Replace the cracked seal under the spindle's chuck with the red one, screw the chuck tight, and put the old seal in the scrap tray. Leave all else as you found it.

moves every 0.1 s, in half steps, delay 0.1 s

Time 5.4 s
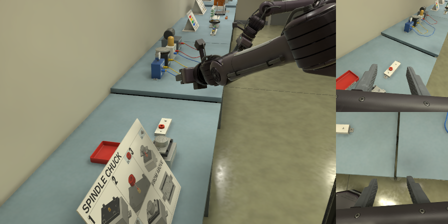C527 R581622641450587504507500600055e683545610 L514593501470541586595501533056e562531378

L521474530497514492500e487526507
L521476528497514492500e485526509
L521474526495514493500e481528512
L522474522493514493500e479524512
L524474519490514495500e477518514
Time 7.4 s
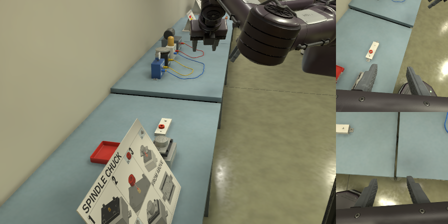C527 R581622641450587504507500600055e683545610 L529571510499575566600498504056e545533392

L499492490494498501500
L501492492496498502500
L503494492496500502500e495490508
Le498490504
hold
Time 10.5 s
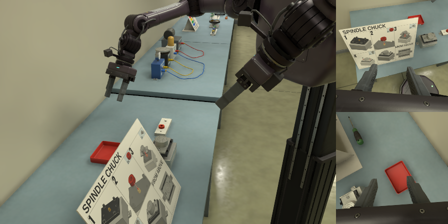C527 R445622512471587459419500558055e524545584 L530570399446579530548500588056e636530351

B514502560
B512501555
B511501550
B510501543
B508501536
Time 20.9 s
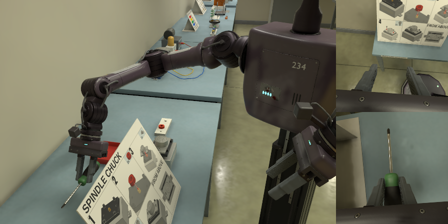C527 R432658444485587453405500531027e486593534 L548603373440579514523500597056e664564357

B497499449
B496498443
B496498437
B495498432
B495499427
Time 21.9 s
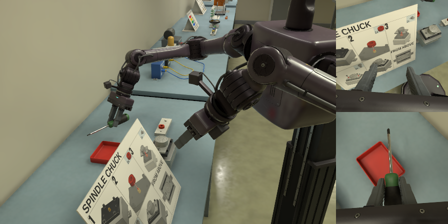C527 R442658538464587467433500574027e532593587 L508603418455579542568500573056e602564346

R504496498500500502500 B495498425
B495498428
B495499431
B496499436
B496499442
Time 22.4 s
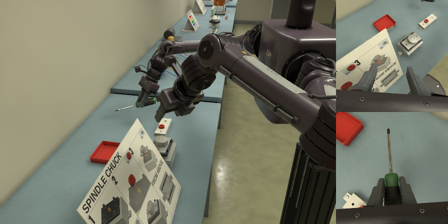C527 R467658583455587478456500590027e569592606 L497603449469579553586500551056e567564354

B497498450
B497498457
B497499465
B498500473
B499500482
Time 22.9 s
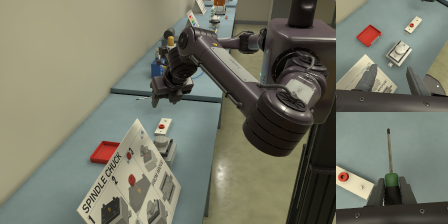C527 R488658606452587486472500596027e595593611 L495603470478579557593500536056e546564364

B500500491
hold
hold
hold
hold
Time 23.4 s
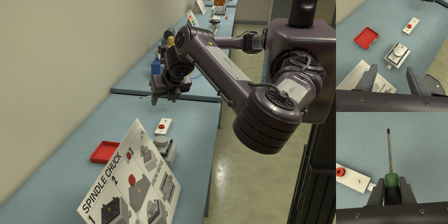C527 R491658608452587487474500597027e599593612 L495603472480579558594500534056e542564367

R502496496500502500500
R501494486494508499500 L502498504503494494500
R499490474488516501500 L499498510503484488500
R494482455480530500500 L496496520506472480500
R492476439472542499500 L495494528509464473500
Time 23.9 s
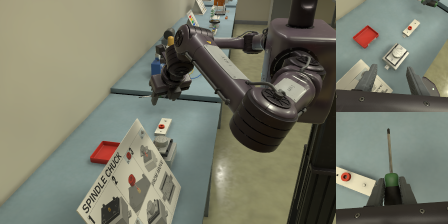C527 R491657604450586486484506599027e600593612 L494603474480579558591493542056e540563368

R493474429468548497500 L495494532511458469500
R493472427466550497500 L495494534511456469500
R491470425464552496500 L495494534509456467500
R491472425462552496500 L493492533511454467500
R491472427462550496500 L494494536511454467500
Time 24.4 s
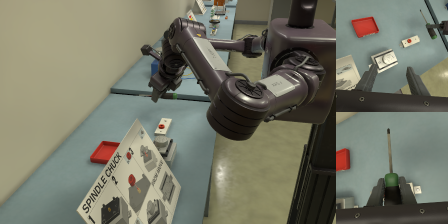C527 R488650585445582484531537588027e599597610 L492602484481580557560464571056e531562375

R491472425460550496500 L494494536509454467500
R491472425460550496500 L495494534509454467500e468492537
R491472425460548496500 L494492536511454467500e472490535
R491470425460548496500 L494492536511454469500
R492470423458548494500 L495494534509454469500
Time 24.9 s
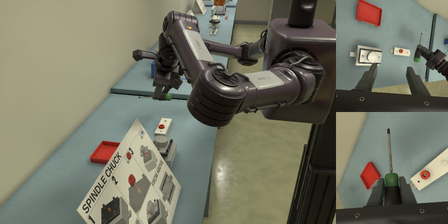C527 R485642564440578481565561545027e594605606 L490600494482581556509444583056e522560384

R491472425456546494500 L495494534509452467500
R491472425458546494500 L492494535511452467500
R491470425458546494500 L494492536511454469500
R491472425456544494500 L495492534509454469500
R493472429456542494500 L495494534509454467500
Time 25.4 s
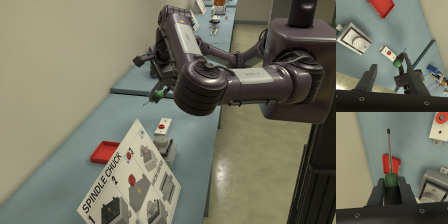C527 R481635543435573478576563485027e584614597 L488599504482581555455443569056e515560395

R494474435460538494500e461510472 L495496534509456469500e486488535
R495480451470530495500e470500483 L495504532509462475500e491480529
R499486468480518496500e479502486 L495514530506470480500e489494525
R502492484490508499500 L498530524503482488500e490508523
L498538518e490520517
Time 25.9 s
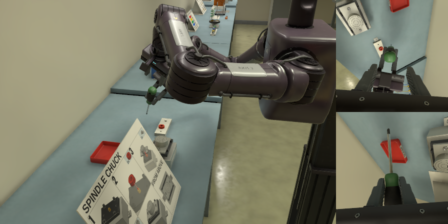C527 R479630530432569476569550448027e576617591 L486601514483582555422455543056e512557404

R502498498 L499532512502498500500e495516510
R502498498500500500500 L499522506e497512506
L502510500500500500500
hold
hold
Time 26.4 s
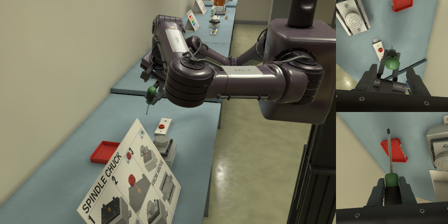C527 R479630530432569476569550448027e575618590 L485608516483582555421456542056e510561406

hold
L500508504
L497518512498500500500
L494530521
L491540529
L491548531
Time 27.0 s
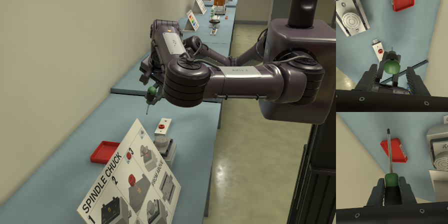C527 R479630530432569476569550448027e575618590 L484613520483583554421456542056e509562409

L493546529
L496534522
L497522512
L500510504
hold
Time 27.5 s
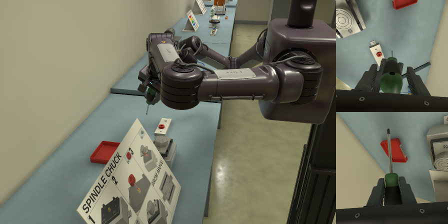C527 R479630530432569476569550448027e575618590 L481623526483583554421456542056e507567416

hold
L502498498500500500460
L502498498498500500460
L502498498500500500460
L504498500500500500460
L504498498500500500463
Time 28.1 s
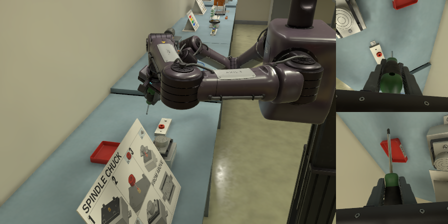C527 R479630530432569476569550447027e575618590 L481623526483583554421456542032e507567416

hold
hold
hold
hold
hold
R502498498500500500528
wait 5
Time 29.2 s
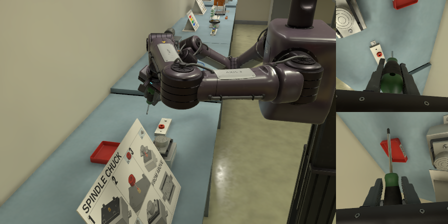C527 R479630530432569476569550447042e575618590 L482623526483583553421457542032e507567416

hold
hold
R508494501e499490506
R520482504e500476520
R535466512502500500500e502458536
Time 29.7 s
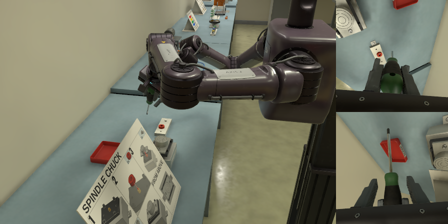C527 R480629530432569476569550447055e575617591 L482623526483583553421457542032e507567416

R549454517506498503500e507440549 L502498498
R550454519516488506515e511430551 L504496498498504504500
R544470519527476507500e514432544 L506494497493510505500
R532488519541466510500e518430540 L511490491483526510500
R520504518553458513500e515440530 L520484486470546519500
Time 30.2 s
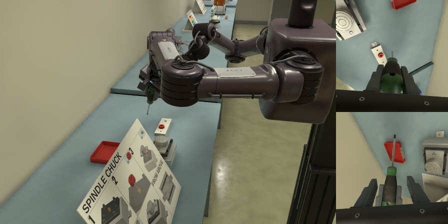C527 R492620535431570479572560466063e579601604 L482623526484585551425456549032e507566417

R514512518559454514500e510464517 L526478484462564522500
R515514516561452512500 L530476481456578520500e512412563
R515512516561452512500 L532472479456584516500e525392571
R515512516561452510500 L532470479457586512500e541388576
R517514516561452510500 L530472477461590508500e545410577
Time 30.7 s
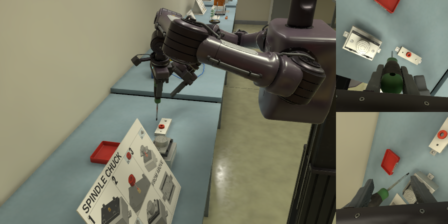C527 R496623541430571489564568536070e582591609 L489617522494597523486476596032e510545431

R517514516561450508500 L526476479466592503500e537446570
R515512516562450506500 L520486484474594499500e530468557
R513512513562452504500 L511496489486598501500
R513514511560452504500 L507506493494602501500
R513516507556450502500 L505510494498602500500
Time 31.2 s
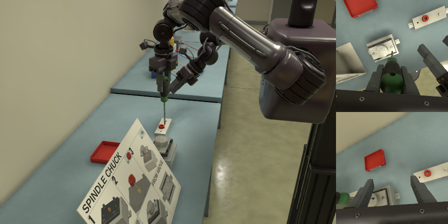C527 R499627546430571498528531591070e585589610 L494613518500600500570500571032e520529447

R515522495546444501500 L504512496500602500500
R515530475530436499500 L504512498500604500500
R516538459514430499500 L502514498500604500500
R516542445502426502500 L502514498502604500500
R514542439493424509500 L502514496502602500500e519482514
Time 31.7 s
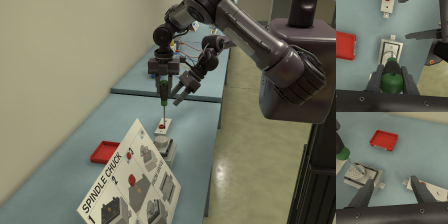C527 R503636540435573479470501595070e595587613 L495617518500600500598500480032e524525449

R512540441488428515500 L500514496500596500500
R511532451488440517500 L500516496500578500500
R510520465490460515500 L502518498500552500500
R508512479495478512500 L502518498500530500500
R503504490497490506500 L502514496
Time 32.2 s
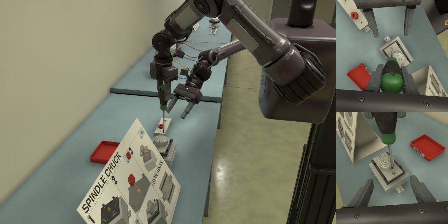C527 R505645528448563442426500567070e601588613 L495622518500600500560500420032e528521452

L502508496
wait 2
R502498498
hold
L502502498
L500512500
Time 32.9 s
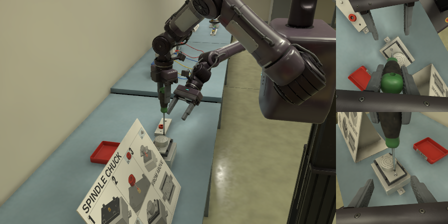C527 R506646527449561440424500565070e601588613 L495624518500600500558500419032e527522453

L500516500
L502512500
L502510498
L502512496
L502510496
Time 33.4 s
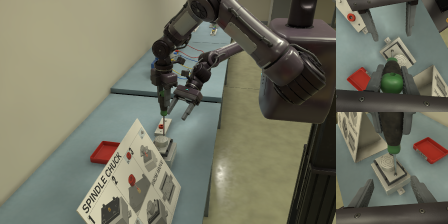C527 R506646527449561440424500565070e601588613 L495628519500600500558500419032e526524454

hold
hold
hold
L502508496500452500500
L502506496500404500500
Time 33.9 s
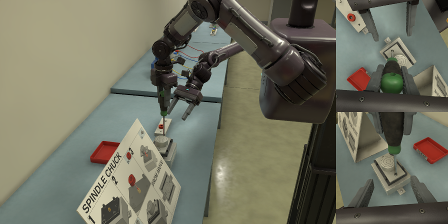C527 R506646527449561440424500565070e601589613 L495628519500600500562500422032e526524454

L500506496502390500500
L501506494502386498500
L501506494502386498500
L503504494500386498500
L503504494500386498500
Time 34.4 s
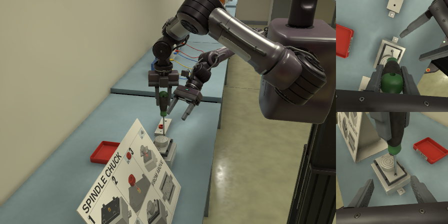C527 R505646527449561440424500565070e601589613 L494628518499600500599501517032e519532450

L505504494500386498500
L505504494500386498500e484530496
L505504494500388498500e492516501
L505504494500388498500e498506502
L507504495500386498500e498506502
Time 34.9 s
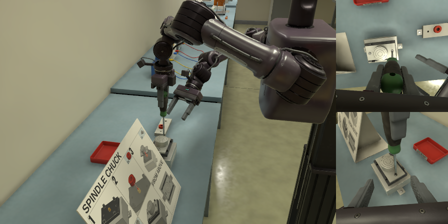C527 R506646527449561440424500565070e601588613 L494628518499600500530500595032e515538448

L507504495500386498500e498506502
L506504497502388498500e498506502
L506504497502388498500e498506502
L506504499502386498500e500502504
L506504499502386498500e498506504
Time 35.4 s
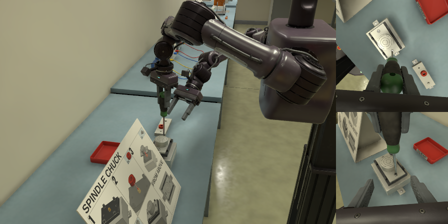C527 R506646527449561440424500565070e601588613 L494628517499600500429499571032e515538448

L506504499502388498500e498508502
L506504501502386498500e500504502
L506504501502386498500e500504504
L504504500502388498500e498506504
L504504500502394498500
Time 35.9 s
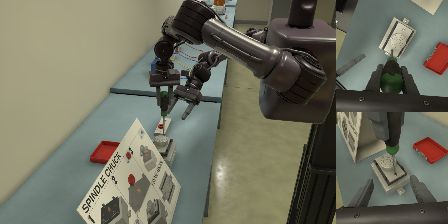C527 R506646527449561440424500565070e601589613 L495628517499600499405499470032e515538448

L504496500502434498500
L502488498502486498500
L502486496502546498500
L504490496502594500500
L502496496500612500500
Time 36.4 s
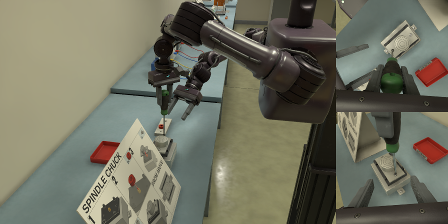C527 R505646527449561440424500565070e601588613 L495627518500600500409500458032e515539447

L500498496500616500500e519472514
L498498496500616500500
L498498496500614502500
L500498496502614502500e521472514
L500498496502616500500
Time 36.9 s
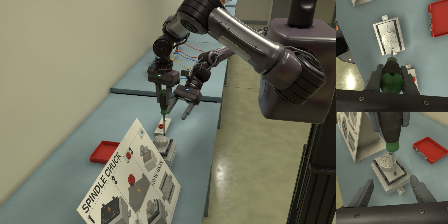C527 R505646528449561440424500565070e601589613 L495627517500600500422500563032e519531449

L500498498500616500500
L500498500500616500500e526476523
L500498500500616500500
L500498498500614500500
L502498498502614500500e511494511
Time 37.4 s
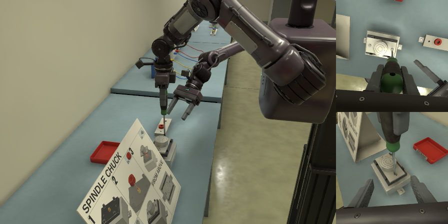C527 R506646528449561440424500565070e601588613 L494627518500600499523501597032e527523453

L502498498502616500500e500502504
L500498498500616500500e496508504
L500498500500616500500e497508506
L504498500500614500500e496506504
L504498500500614500500e498504504
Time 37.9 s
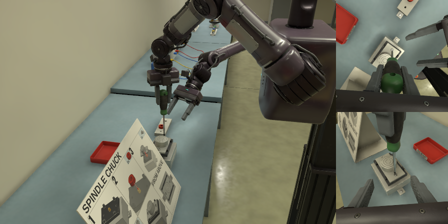C527 R505646527449561440424500565070e601589613 L494626518500600500597500522032e528522454

L504498498500616500500e499502506
L504498498500610500500e500502504
L504498498500578500500e496506502
L504500496500544500500
L502498496500530500500e494508499
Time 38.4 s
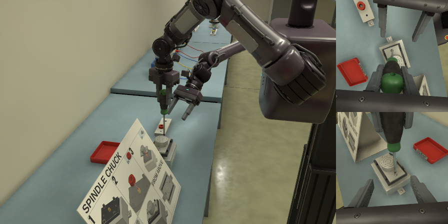C527 R506646527449561440424500565070e601588613 L495626519500600500577500436032e528522454

L502498496500528500500
L502498496500528500500
L502500498500526500500
L502508498500514500500
L502514498
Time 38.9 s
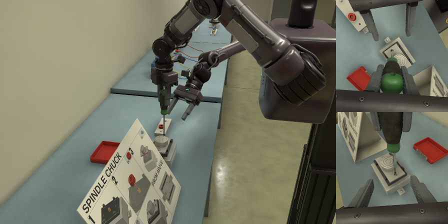C527 R506646527449561440424500565070e601589613 L495627518500600500559500419032e528522455

L502510496
L502504496
hold
hold
L502504496500452500500
L500504496500404500500
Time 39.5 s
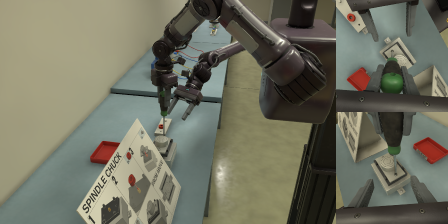C527 R506646527449561440424500565070e601589613 L495628519500600500558500419032e528523455

L500504496502388500500
L501504494502386498500
L501504494500386498500
L501504494500386498500
L503504494500384498500
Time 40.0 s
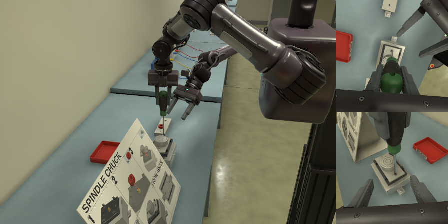C527 R505646527449561440424500565070e601589613 L494628518499600500600501506032e521530451

L505504494500390498500
L505504494500418498500
L505504494500446498500
L505504494500458498500
L505504494500460498500
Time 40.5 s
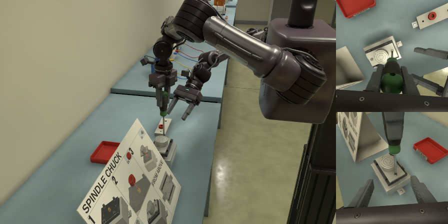C527 R506646527449561440424500565070e601589613 L494628518499600500562501579032e516537449

L505504494500462498500
L504504496500462496500
L504504496500460496500e501500506
L506504497500460498500
L506504497500462498500e500504504
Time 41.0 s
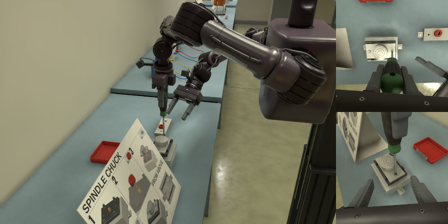C527 R505646527449561440424500565070e601588613 L494628518499600500529500596032e515538448

L506504497500462498500
L506504497500462496500e498506502
L504504496500456496500e500500502
L506504497502430496500e496508502
L508504497502402498500e496508500
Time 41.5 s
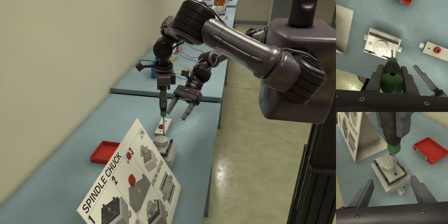C527 R505646527449561440424500565070e601588613 L494628517499600500491500600032e515538448

L508504497502388498500e500504502
L508504499502390496500e498506502
L506504499502418496500e498504504
L506504499502448496500e500500504
L506504499502458498500
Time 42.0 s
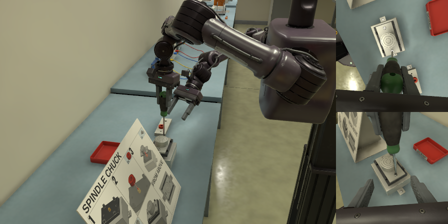C527 R506646527449561440424500565070e601588613 L494628517499600499416499554032e515537448

L506504499502462498500
L504504498502462496500
L504504498502456496500e498506500
L506504501502430498500e502502504
L508504501502400498500e500502504
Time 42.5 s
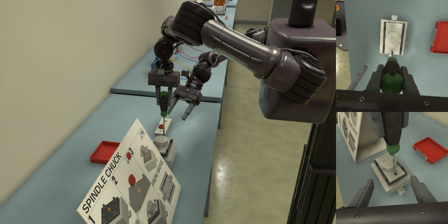C527 R506646527449561440424500565070e601588613 L495628517499600499402499518032e515538448

L506504501502388498500e500502504
L504504500502394498500e498506502
L504496500502434498500
L504486498502486498500
L502486498502546498500
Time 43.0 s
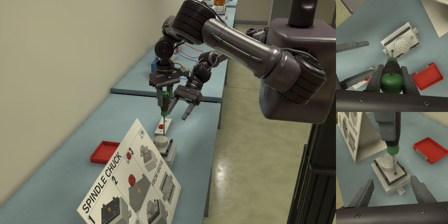C527 R506646528449561440424500565070e601589613 L495628518499600499423499437032e515538449

L502492496502592498500
L503496494500610500500
L501498494500614502500
L498500496500616502500
L498498496500610500500e521474514
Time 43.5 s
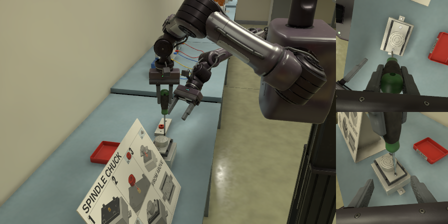C527 R506646527449561440424500565070e601588613 L495626517500600500401500512032e518533448

L500496496500582500500
L502498496500554500500
L502500496500540500500
L500498498502538500500
L500498498502538500500
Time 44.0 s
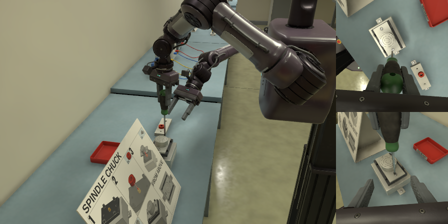C527 R506646527449561440424500565070e601589613 L495626517500600500433500574032e522528450

L500498498500544500500
L500498498500570502500e520482518
L500498498500594502500
L502498498500580500500
L502498498500552500500
